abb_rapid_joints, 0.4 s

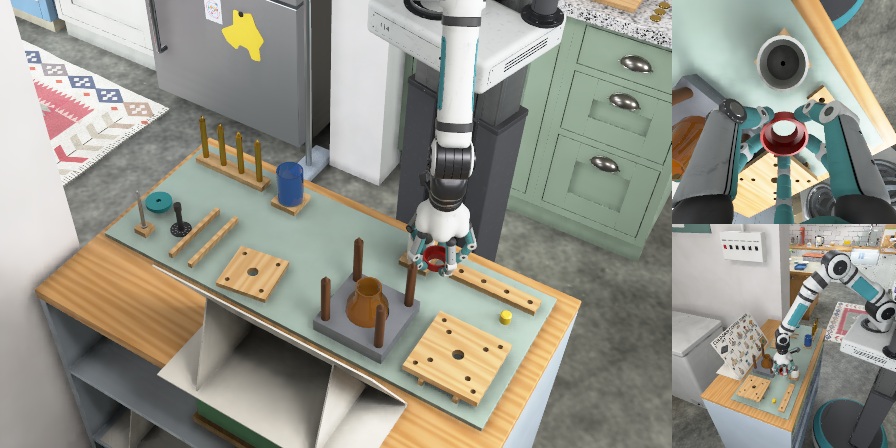R joints -44 44 107 0 29 -54, 423 353 105, 0 0 -100, -14 99 0, 50, tips 0 -33 146, 31 -10 146, 19 27 147, -19 27 146, -31 -10 147. Torso joints 878. Base. Camera 1360 1018 1333, -50 -50 -71, -72 69 2
MoveAbsJ [-44.1,44.0,106.8,0.1,29.3,-53.8], vmax, fine, tool0;
g_MoveTo 50.0;
Set_thumb [0.0,-32.6,146.2];
Set_index [31.5,-10.0,146.5];
Set_middle [19.5,27.0,146.5];
Set_ring [-19.4,26.8,146.5];
Set_little [-30.9,-10.4,146.6];
Set_torso [878.1];
Set_base [0.0,0.0,0.0];

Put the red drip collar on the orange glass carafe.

MoveAbsJ [-43.7,37.0,108.1,0.1,35.1,-54.4], vmax, fine, tool0;
g_MoveTo 35.2;
Set_thumb [0.0,-24.8,143.1];
Set_index [19.5,-6.4,142.0];
Set_middle [12.1,15.9,141.3];
Set_ring [-12.1,16.9,142.1];
Set_little [-18.4,-5.5,141.2];
Set_base [0.1,0.0,0.0];
